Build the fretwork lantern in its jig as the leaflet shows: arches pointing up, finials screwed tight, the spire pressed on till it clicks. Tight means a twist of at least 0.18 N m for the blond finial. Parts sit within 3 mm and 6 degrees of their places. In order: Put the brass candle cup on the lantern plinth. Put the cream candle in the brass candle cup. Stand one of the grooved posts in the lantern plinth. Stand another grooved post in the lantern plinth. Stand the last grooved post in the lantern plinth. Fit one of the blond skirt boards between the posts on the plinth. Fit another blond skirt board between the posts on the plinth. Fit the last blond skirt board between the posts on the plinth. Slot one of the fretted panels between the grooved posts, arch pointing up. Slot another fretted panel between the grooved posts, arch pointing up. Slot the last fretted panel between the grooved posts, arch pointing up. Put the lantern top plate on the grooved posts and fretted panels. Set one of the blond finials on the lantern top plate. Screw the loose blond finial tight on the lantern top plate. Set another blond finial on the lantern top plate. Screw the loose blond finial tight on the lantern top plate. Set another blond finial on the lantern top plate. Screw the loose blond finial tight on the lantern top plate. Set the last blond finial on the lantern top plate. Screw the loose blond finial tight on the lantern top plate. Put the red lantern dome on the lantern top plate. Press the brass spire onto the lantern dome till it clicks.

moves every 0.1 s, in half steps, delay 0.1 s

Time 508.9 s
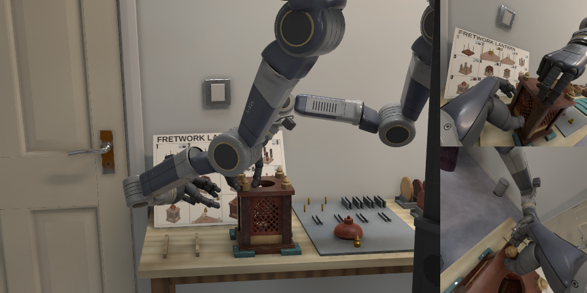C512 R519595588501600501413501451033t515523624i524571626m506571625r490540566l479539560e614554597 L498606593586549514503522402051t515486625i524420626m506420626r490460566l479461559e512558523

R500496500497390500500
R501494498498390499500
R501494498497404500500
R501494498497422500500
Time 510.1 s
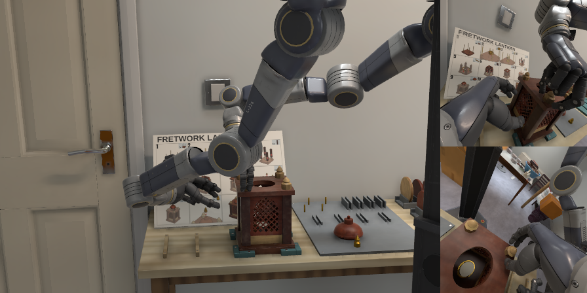C512 R518595589500600500506500400033t515523624i524571626m506571625r490540566l479539560e586534598 L498606592586549513503522402051t515486625i524420626m506420626r490460566l479461559e512558523

Rt500504500m500495500
Rt500504500i500493499m500495500
Rt500504500i500493499m500495500
R503498500500506500500t500504500i500499500m500495500
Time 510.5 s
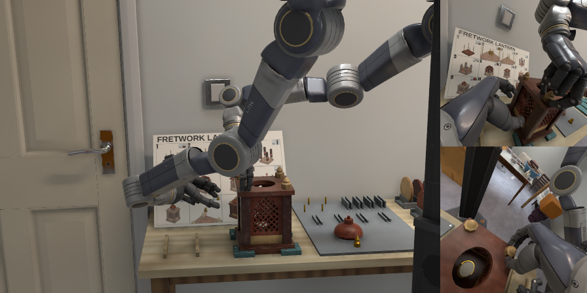C512 R518595588500600500506500400022t515527624i524564626m506565626r490540566l479539560e586534598 L498606592586549514503522402051t515486625i524420626m506420626r490460566l479461559e512558523

R503500500502524501500t500503499i499497499m500498499
R504500501502546501500t501511497i499493498m500495497r500500498l500500498
R506500500499566502500t501514496i498490497m500494497r500500497
R506498500499576502500t502516495i498490497m500493497r500500497l501500497e579554512
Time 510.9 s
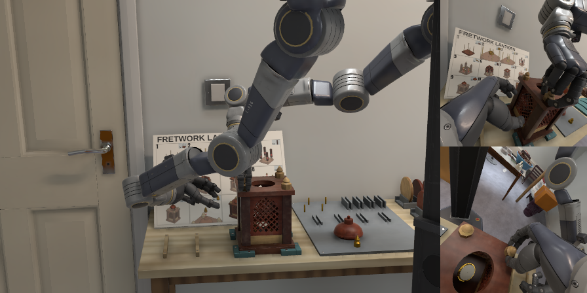C512 R518595589500600500481501402019t515529624i524563626m506563625r490540565l479539559e596542601 L498606592586549514503522402051t515486625i524420626m506420626r490460566l479461559e512558523

R503498500500580500500t503514496i498491497r500500497
R503498500500582500500r500500497l501501497
R503498500500584500500t503516496i498490497m500492497r500500497
R503498500500582500500t503514496i498491497m500494497r500500497l500500498
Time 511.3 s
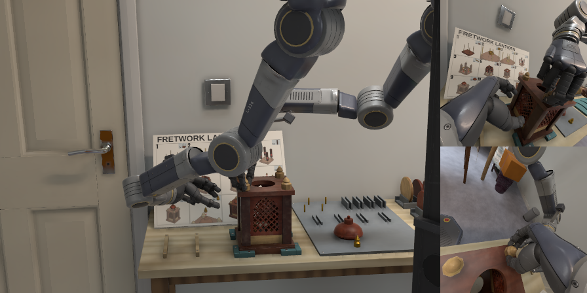C512 R518595589500600500429500430018t515530624i524563626m506563625r490540561l479540555e612553599 L498606592586549514503522402051t515486625i524420626m506420626r490460566l479461559e512558523

R503498500500582500500t503516495i498490496m500493497r500501497l500500498
R504498498500582500500t503518494i498489496m499492496l500500498
R503498497500582500500t503519494i498488496r500501498l500501498
R501498498500582500500r500501498
